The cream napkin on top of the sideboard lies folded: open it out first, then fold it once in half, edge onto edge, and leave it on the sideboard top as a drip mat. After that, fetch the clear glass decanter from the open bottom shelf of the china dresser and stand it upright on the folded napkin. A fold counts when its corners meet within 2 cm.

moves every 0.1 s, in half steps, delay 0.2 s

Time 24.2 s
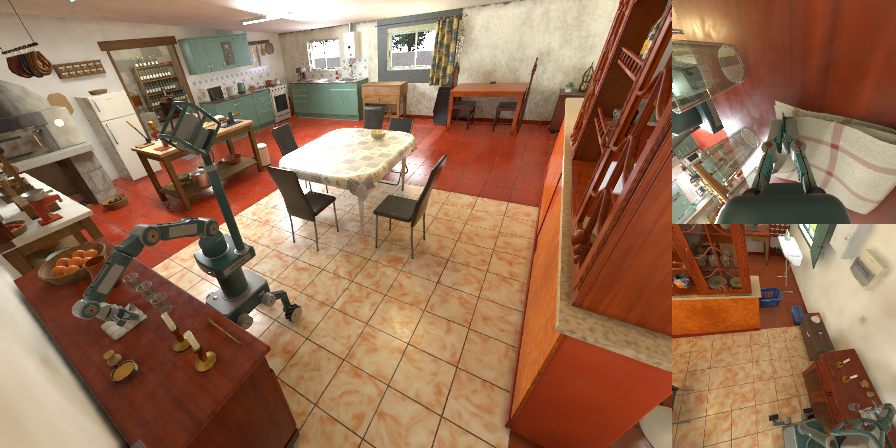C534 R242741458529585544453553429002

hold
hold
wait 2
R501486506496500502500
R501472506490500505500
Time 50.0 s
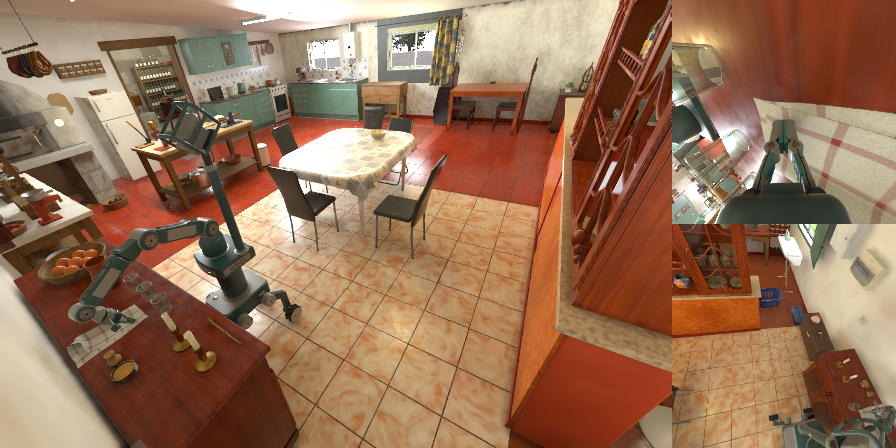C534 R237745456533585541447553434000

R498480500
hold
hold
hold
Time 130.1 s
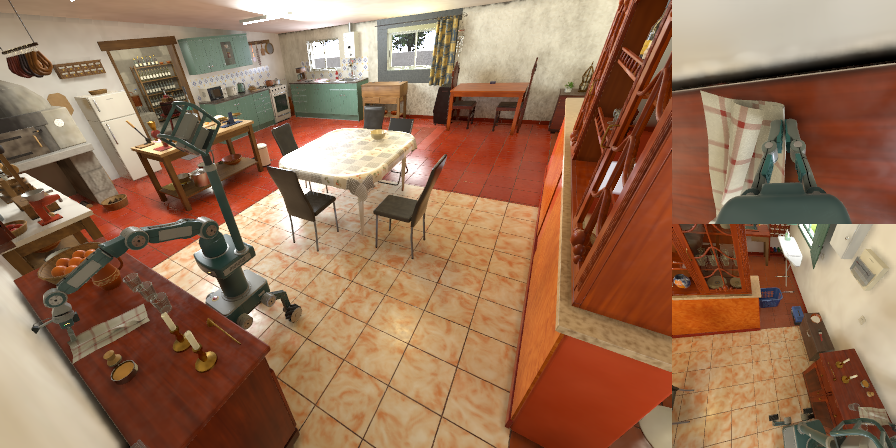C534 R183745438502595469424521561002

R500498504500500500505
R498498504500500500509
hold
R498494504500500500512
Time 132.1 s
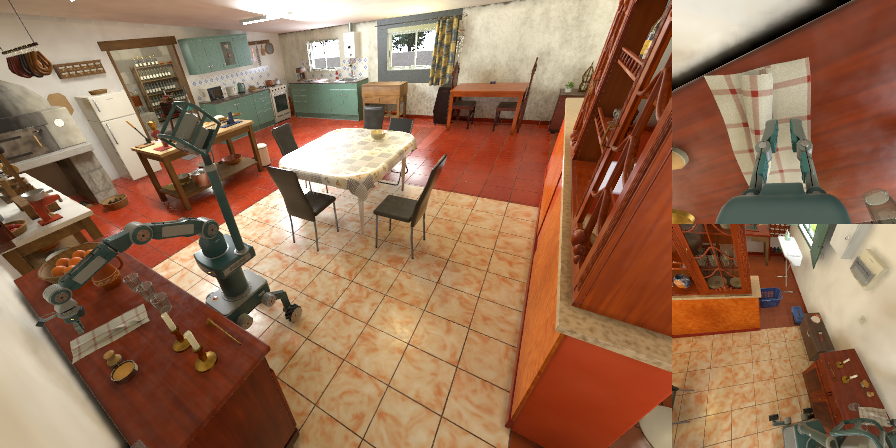C534 R195736441491599492444502583013

hold
hold
R503506510500500496500
R510518515499502490500
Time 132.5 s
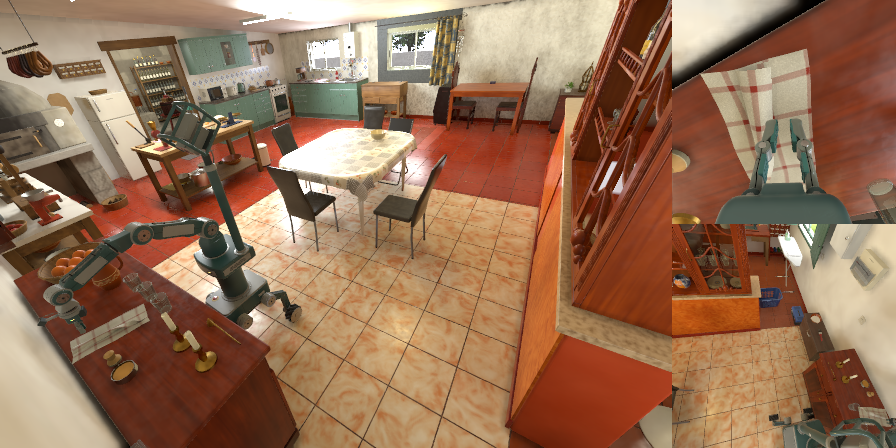C534 R196735441491599494445500584013

R516532522499504486500
R519538526500504484500
R514534523499502486500
R508528515499502492500
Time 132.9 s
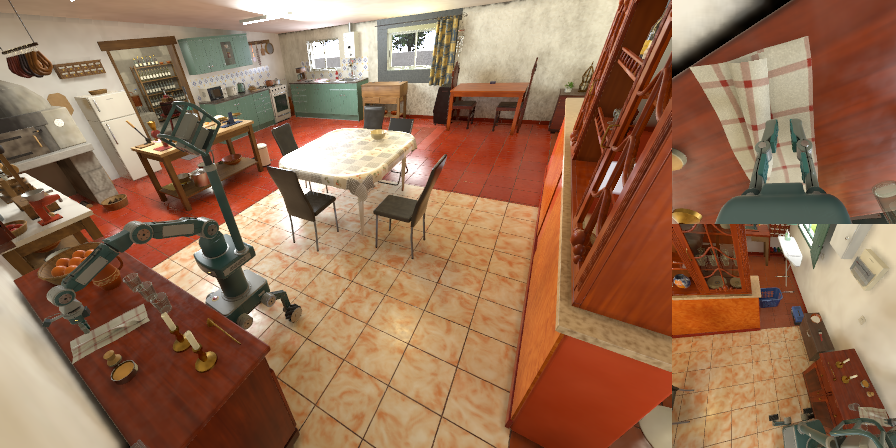C534 R199741444499600494447505585013

R503518508
R502510504500500498512
R504502498502500500500
R505502493504500502521
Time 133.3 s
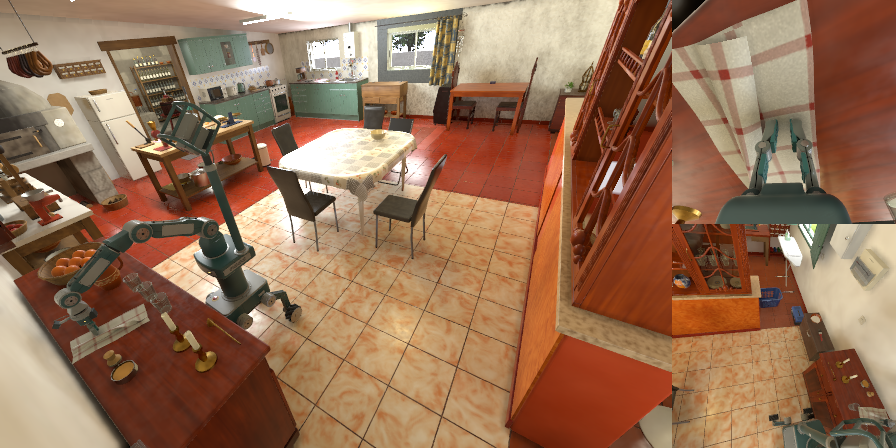C534 R200747447504600493448507585013

R507504491504500504500
R507504491502500502515
R507506491502500502500
R507506491502500502515
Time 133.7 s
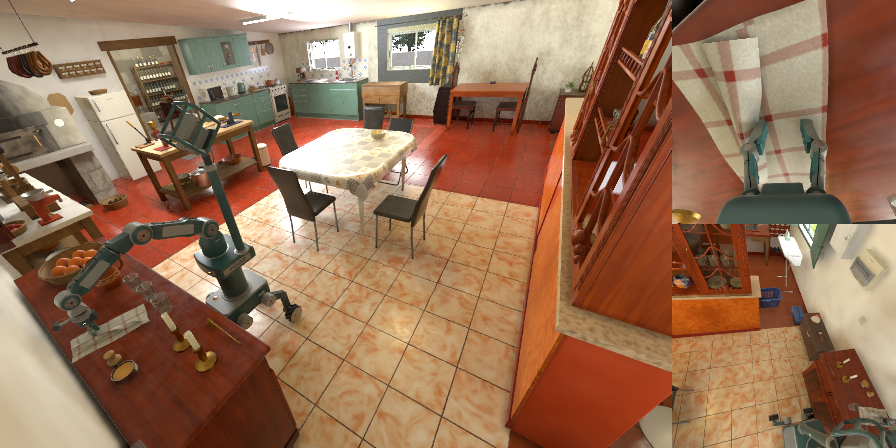C534 R202747445502600496448505585039

R507506491
R507506489500500500515
R507506489
R507504491500500500500
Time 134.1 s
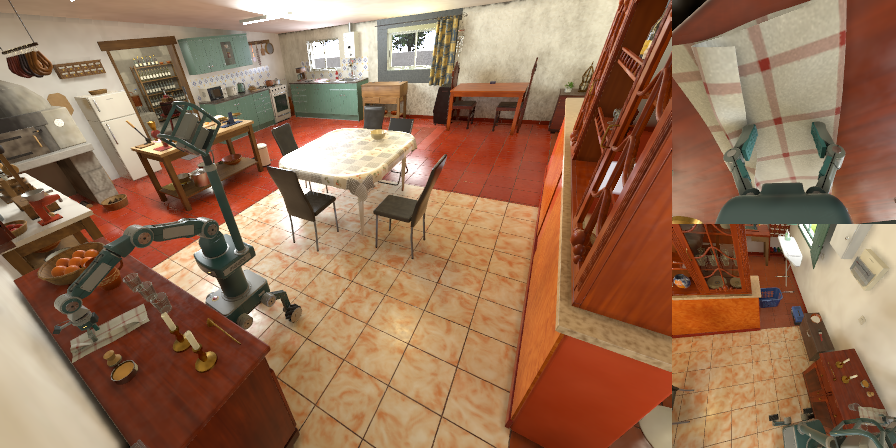C534 R203749442501600498448503586061

R504500496
hold
hold
R500494502
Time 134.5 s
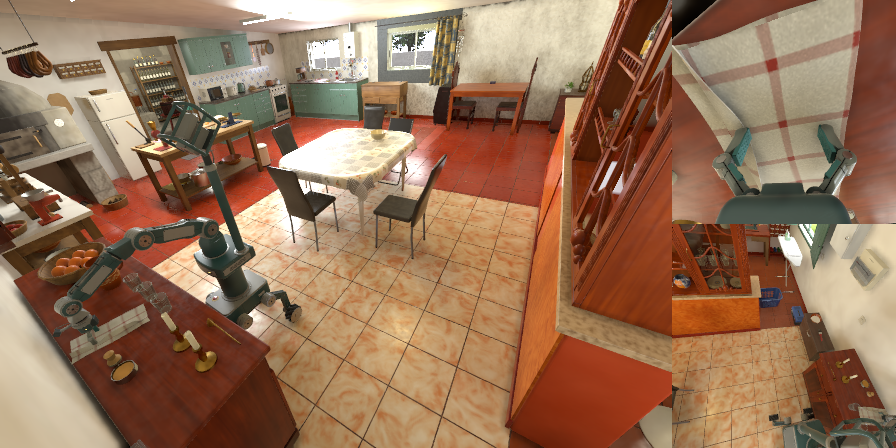C534 R204750440501600498448502586070

R502486502500500500490
R502470500
R504458498498500500470
R504450496
R506448495500500500480
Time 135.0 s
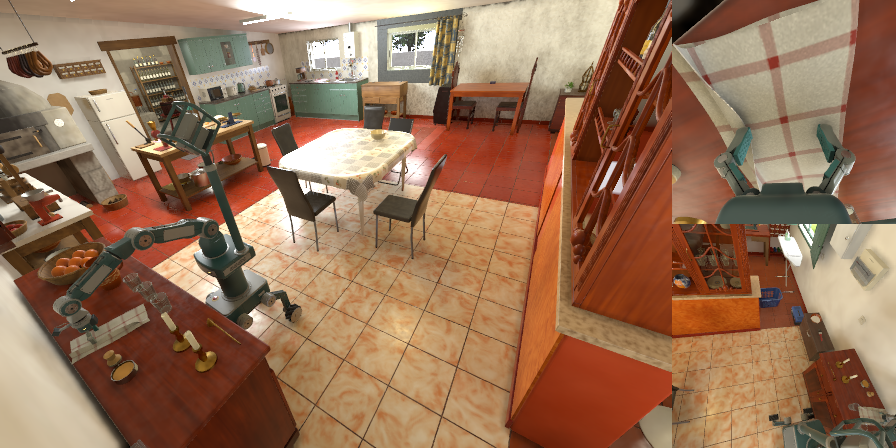C534 R204746440501600498448502586058

R504456498
R502468498
R500482500
hold
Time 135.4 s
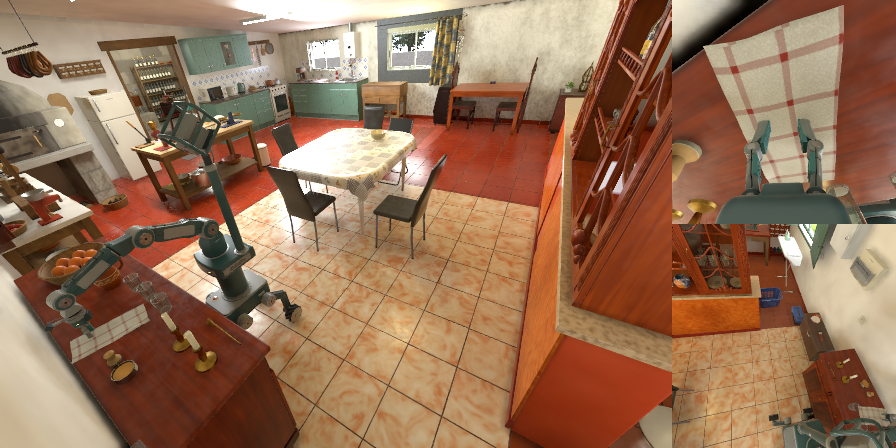C534 R205737439501600498448502586030

hold
R502486516496498502503
R505474532492496505513
R509458549487492509500
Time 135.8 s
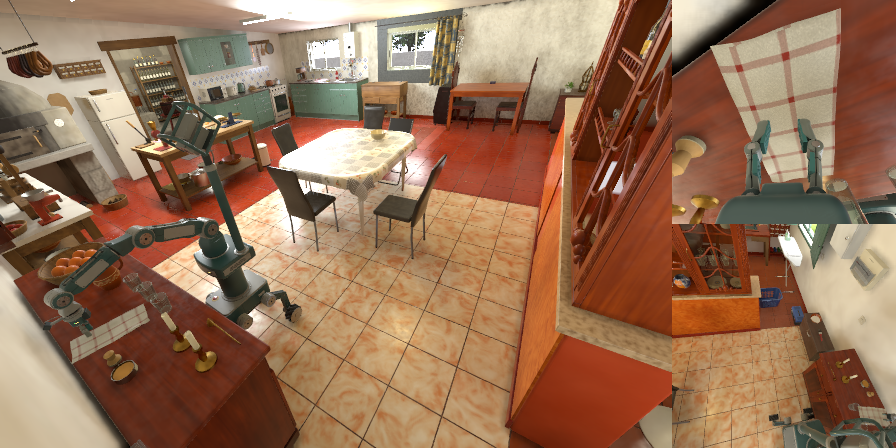C534 R205736438501600498448502586030

R512450563483490514514
R516438575480490516500
R519432585480488518515
R519426591480488520500
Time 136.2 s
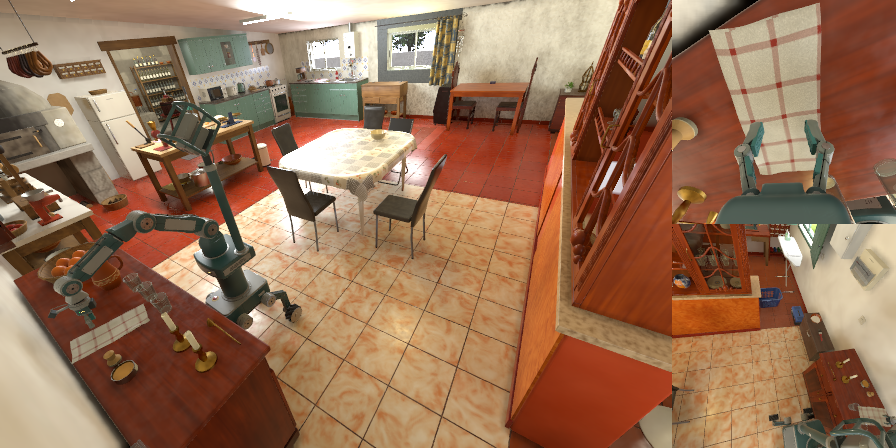C534 R208727449493599487443507582053

R519426593478488522510
R517430593478488522500
R519430593480488522500
R519428591480490522500
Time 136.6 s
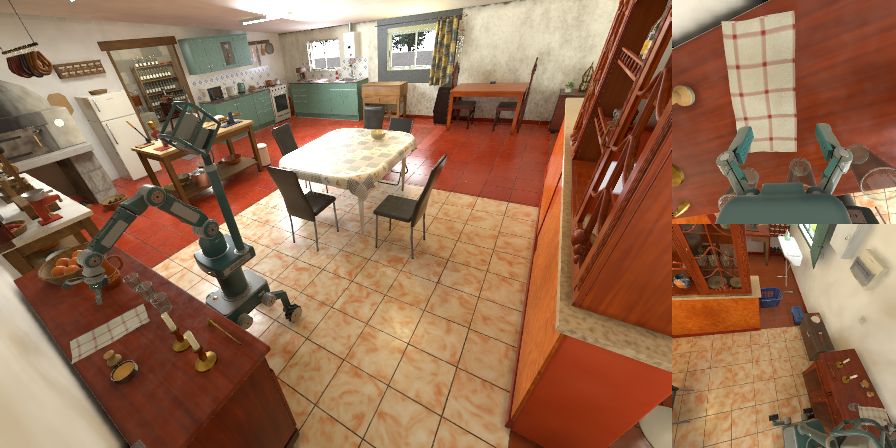C534 R212712468479593470434510575069

R519428589480490522500
R517428591482490524500
R519428591483490526500
R519428589482490524500
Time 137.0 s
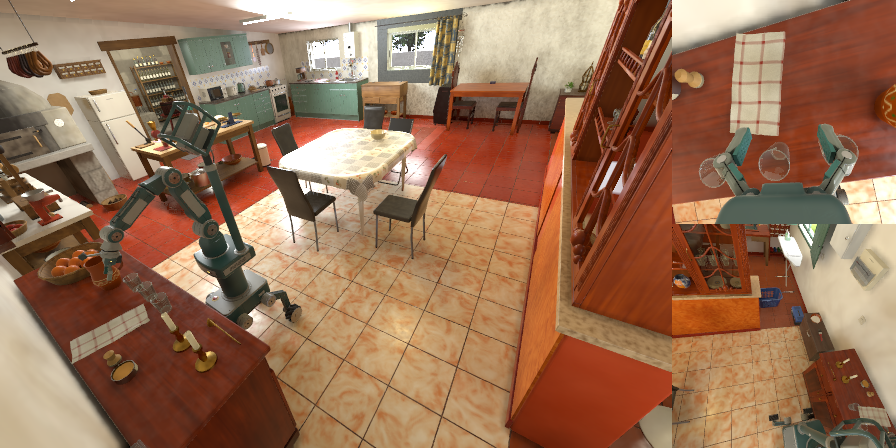C534 R217697487467582454427508567069

R517432585482490524500
R513444571486494520500
R509460549491496513500
R505478526495498507500
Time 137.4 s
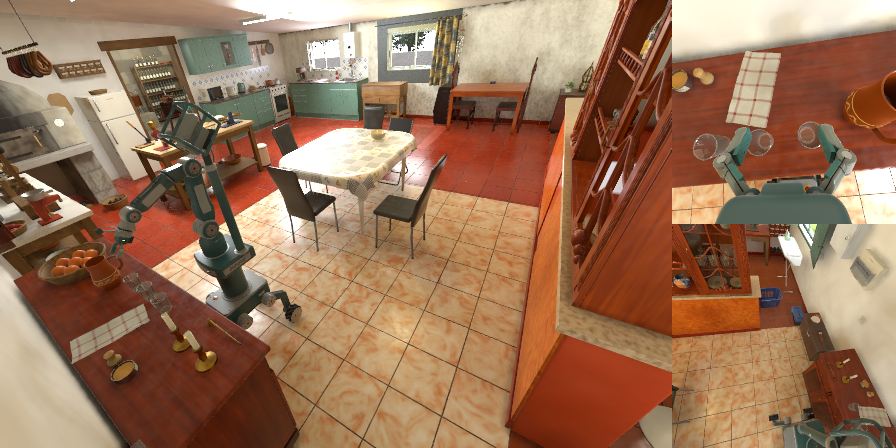C534 R221682506456568441421502561069

R501490510
hold
hold
hold
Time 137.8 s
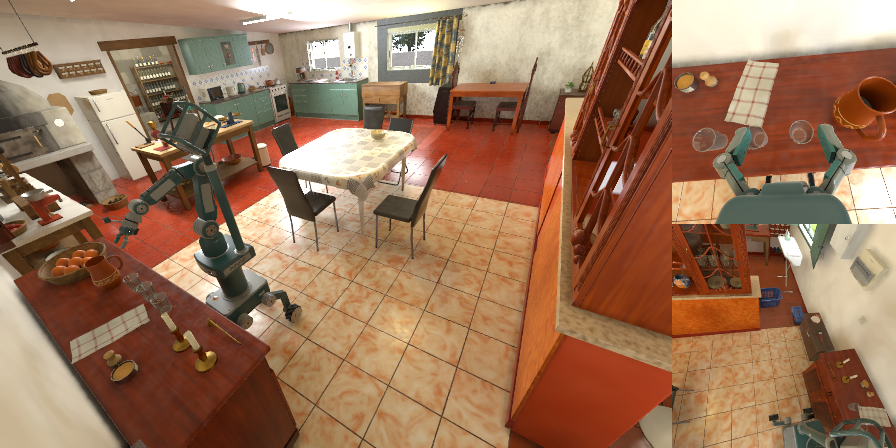C534 R222678510454564438420501560069

hold
hold
B495505500
B488513501
B479522502
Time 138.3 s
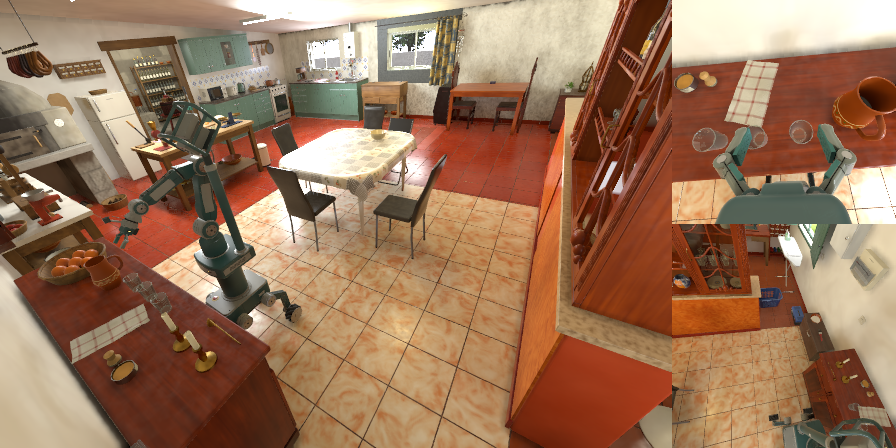C534 R223679511454564438420501560069

B472530503
B466536503
B461541504
B457544504
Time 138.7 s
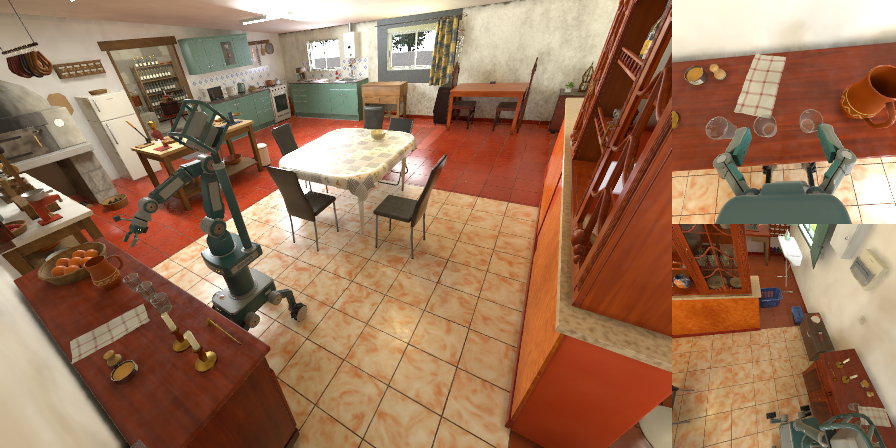C534 R239678512455564438420501559069

B455547504
B454547504
B455546504
B458544504
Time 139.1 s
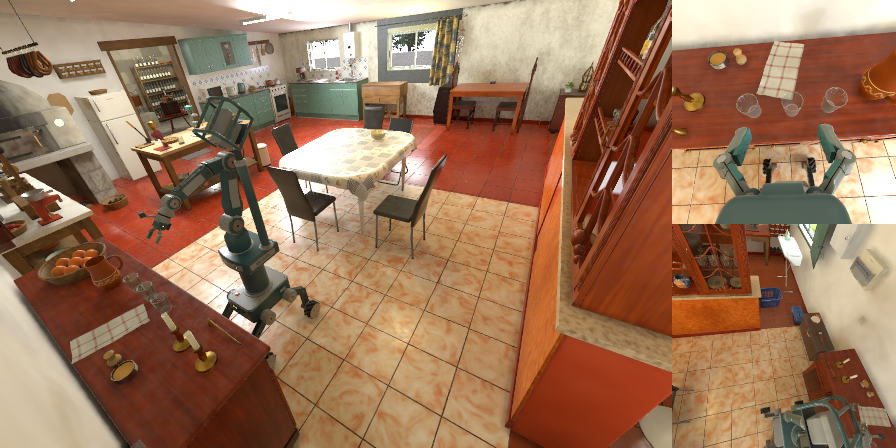C534 R265678515455564438419501559069

B462540504
B467535504
B472529503
B479521502
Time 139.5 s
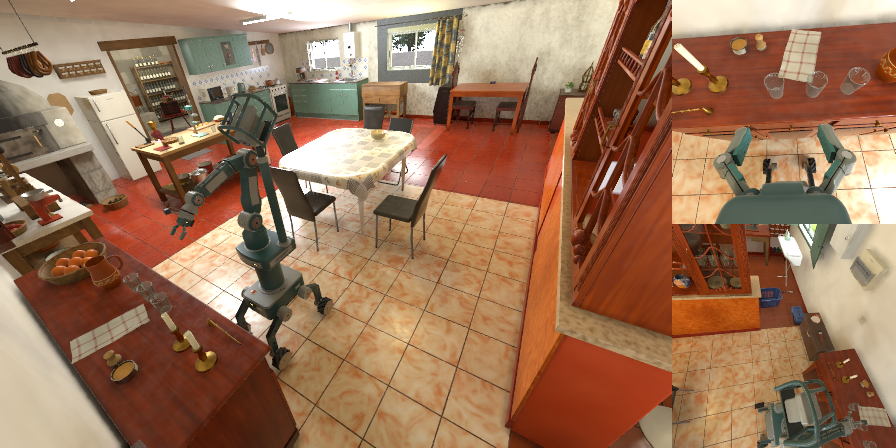C534 R294678517456564437418500558069

R494498503500500500500 B488513501
hold
B500502501
B501505504
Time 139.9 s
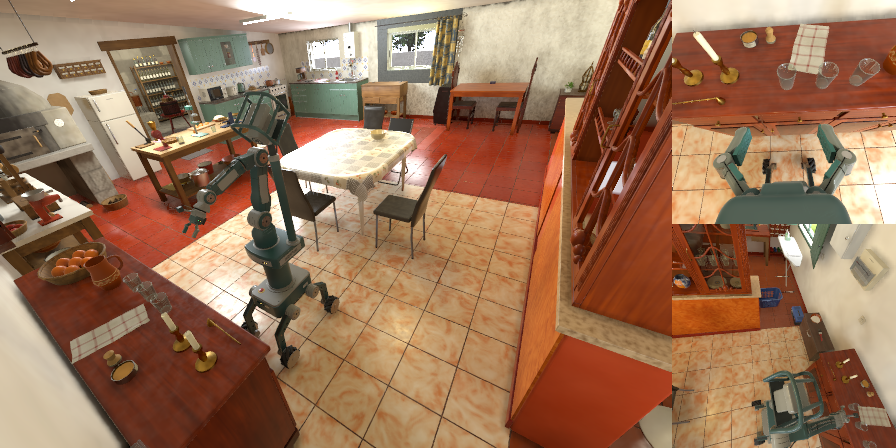C534 R303678518456564437418500557069

R500498502 B502510507
B503515509
B504518511
B504521514
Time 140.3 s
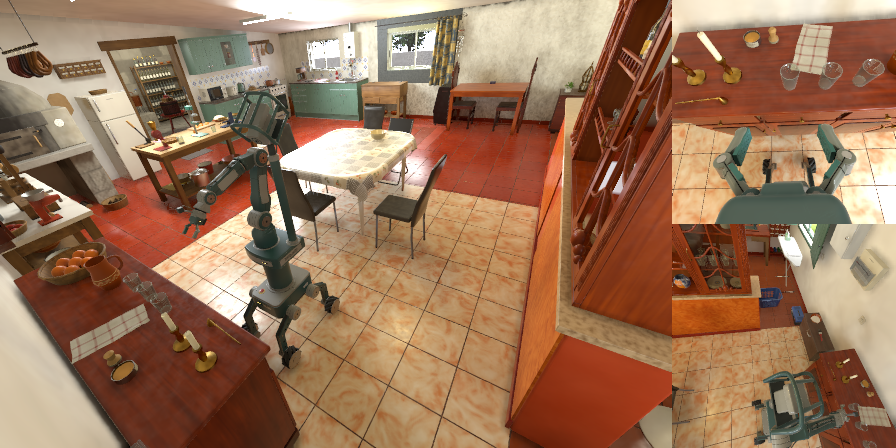C534 R306678515458564436417501556069

B505524517
B505527519
B506531522
B506534524
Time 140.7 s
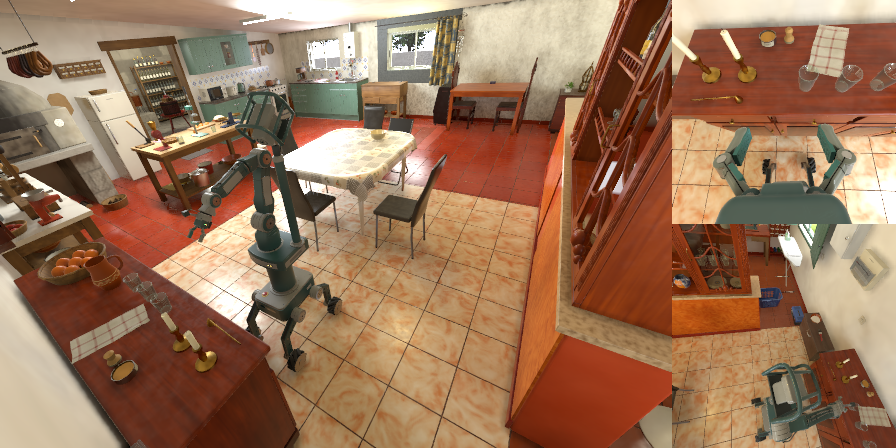C534 R318679505461564434414501552069

B507537526
B508541529
B509544531
B509547533
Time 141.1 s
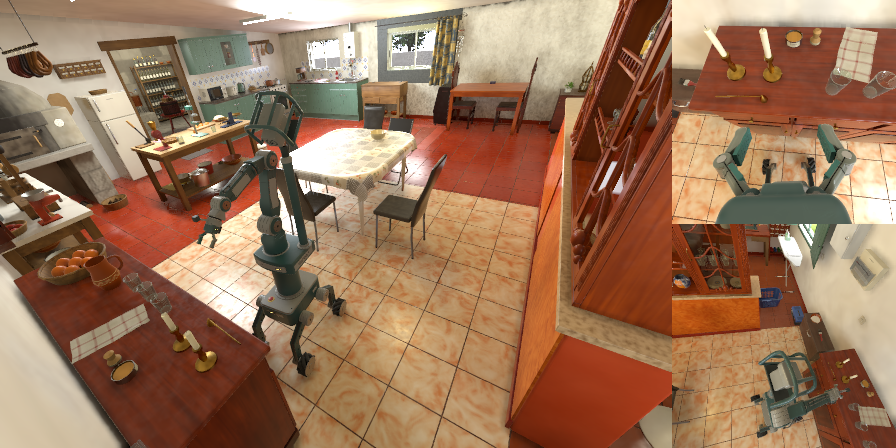C534 R338678490466564431411501545069

B509550535
B509553537
B510556539
B510558540
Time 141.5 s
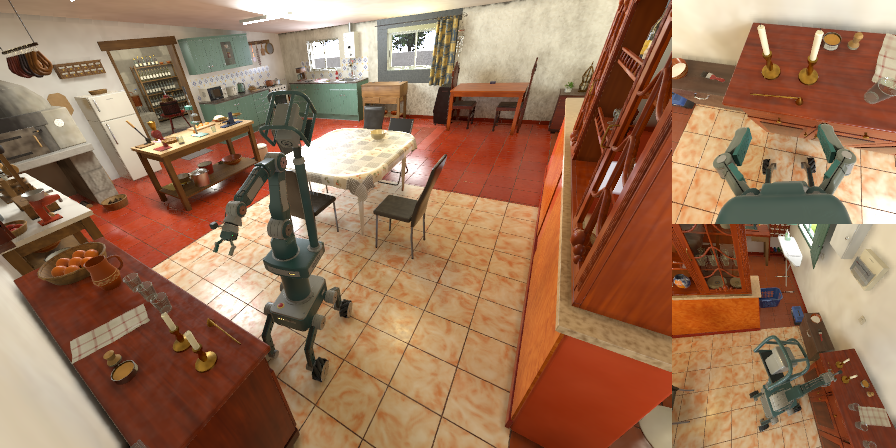C534 R366678473473564428406500535069

B511560542
B511562543
B511565545
B511566546
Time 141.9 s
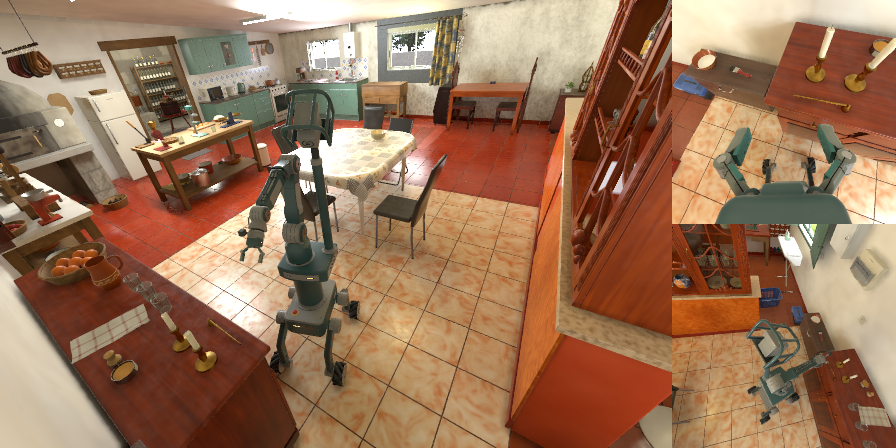C534 R402679456483564425403501523069

B512568548
B512570549
B512571549
B512572550
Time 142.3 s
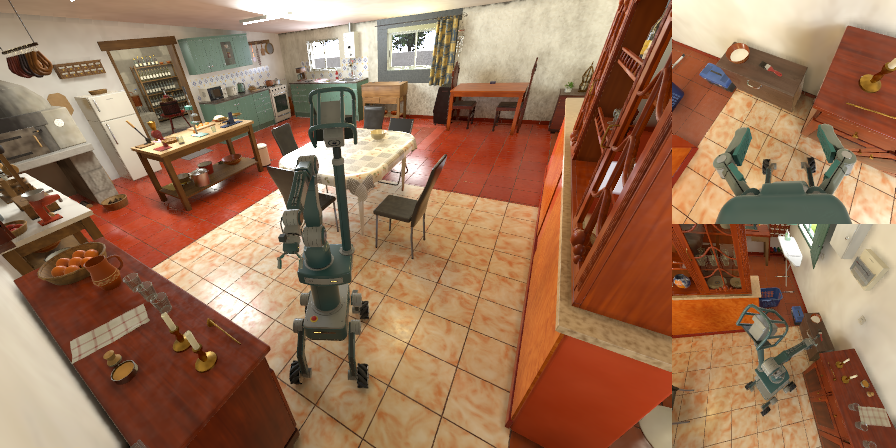C534 R445679443494564424400501509069

B512573551
B512574552
B512575552
B513575552
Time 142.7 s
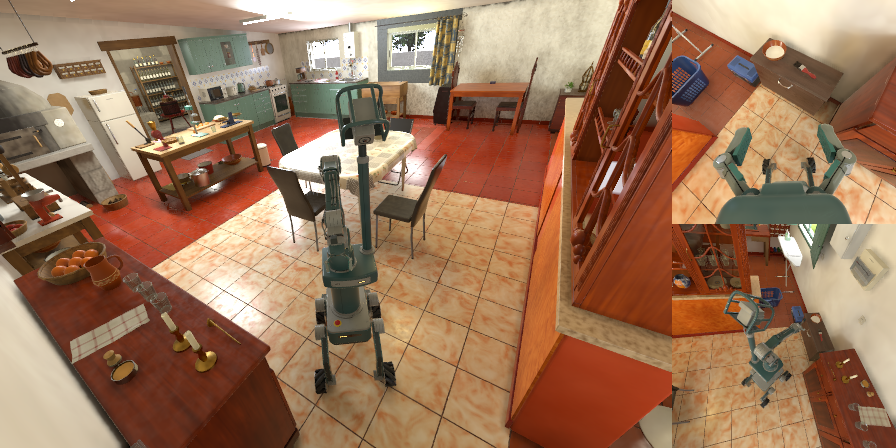C534 R493679436505564423400500493069

B513575552
B512575553
B512576553
B512575552
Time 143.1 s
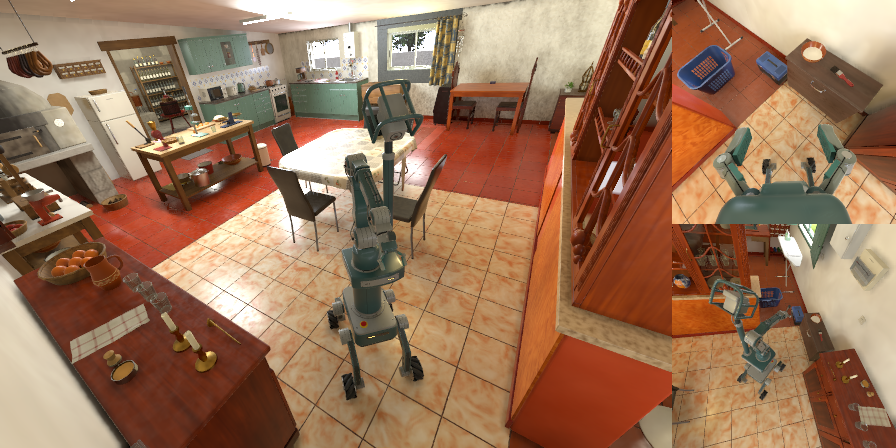C534 R543679436517564425403500478069

B513575552
B513574552
B512573551
B512572550
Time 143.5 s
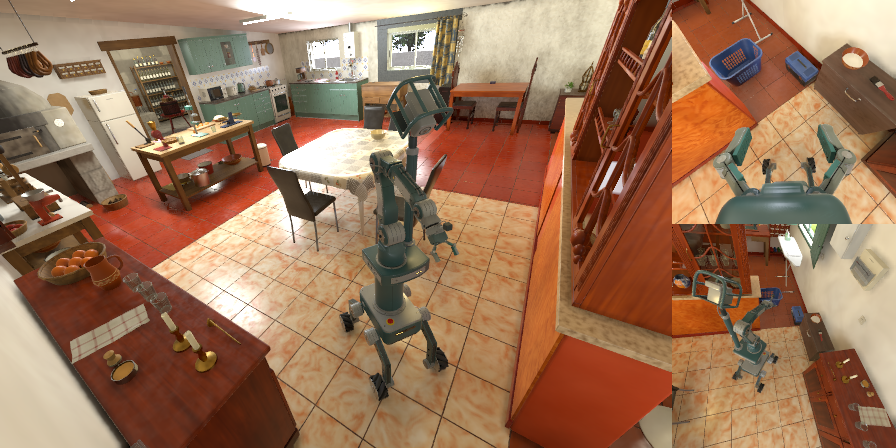C534 R592679444529564429407500462069

B512570549
B512569548
B511568547
B511566546
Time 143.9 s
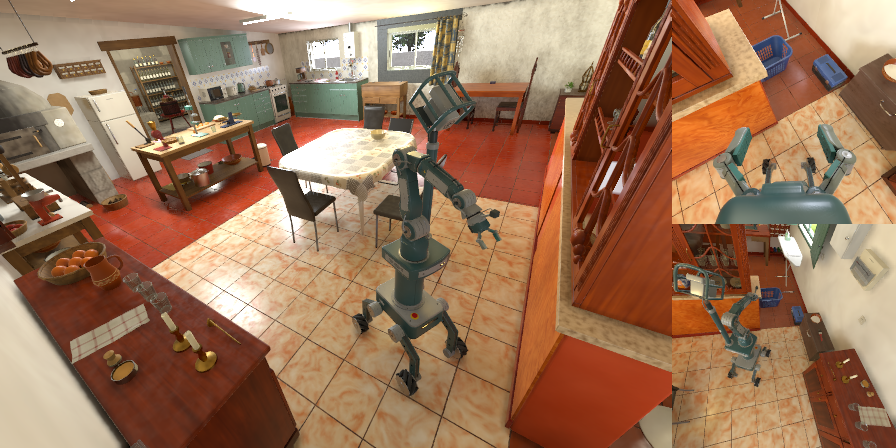C534 R637679459539564434414500449069

B511564545
B511562544
B511560542
B510557540
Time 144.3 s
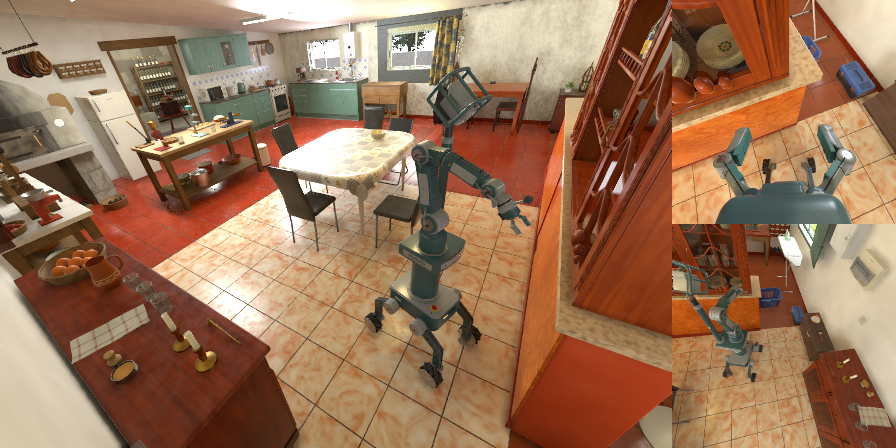C534 R675679478548564440422500438069

B510555538
B509552536
B509550535
B509546533
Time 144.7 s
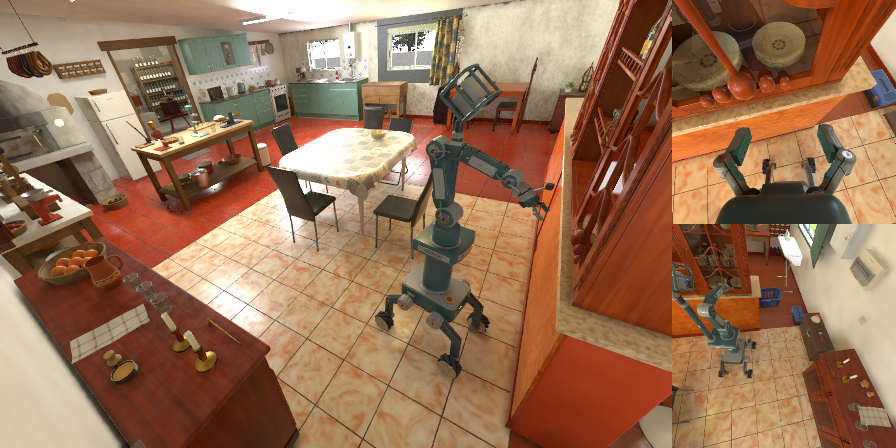C534 R706679499554564446429500429069

B508543531
B507540528
B507537525
B507534523
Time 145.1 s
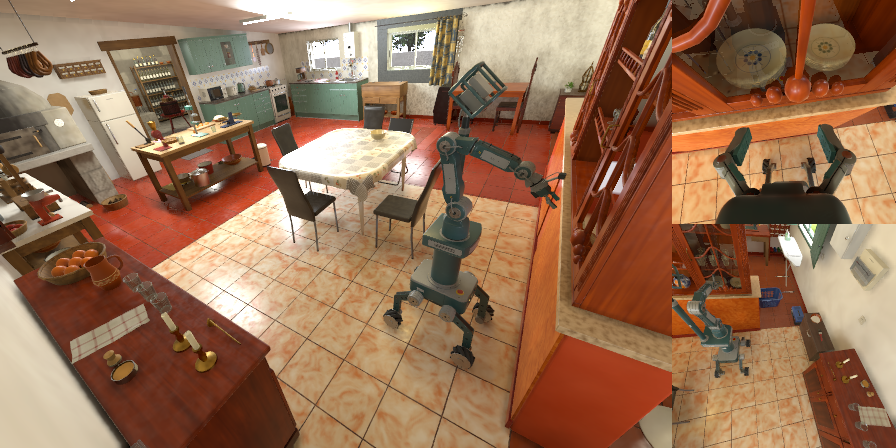C534 R728678518559564451436500423069

B506531521
B505527519
B505523517
B504519514
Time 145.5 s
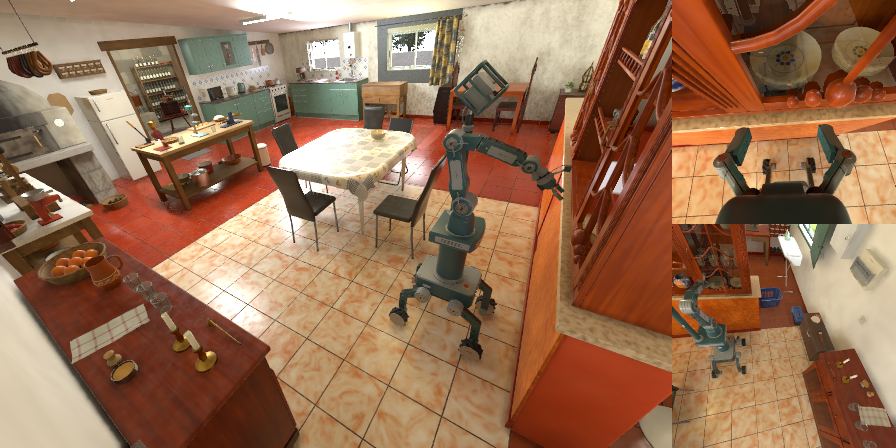C534 R743678532562564455442500419069

B503516511
B502512509
B502509506
B501505503
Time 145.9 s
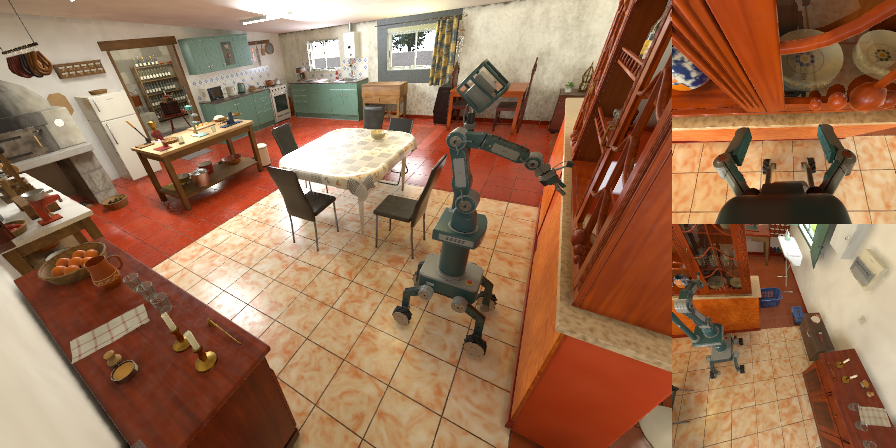C534 R751678541564564458445500417069

B501503501
B501506500
B501513500
B501523500
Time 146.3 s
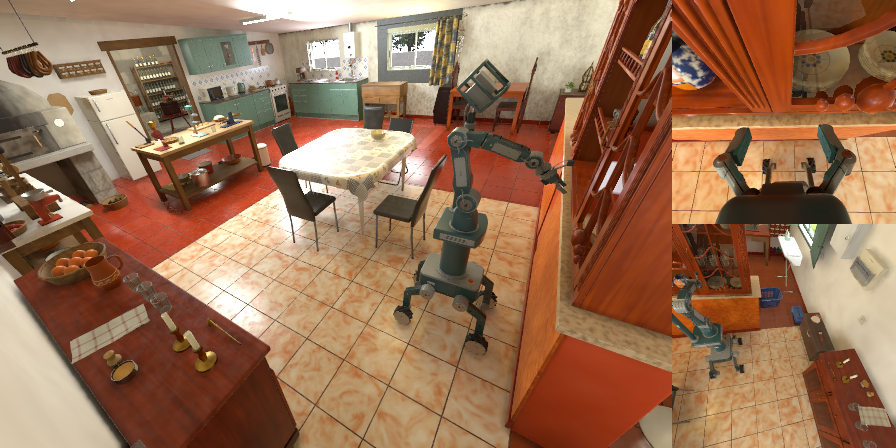C534 R752678542564564458445500416069

B502532500
B503539500
B503545501
B503550501
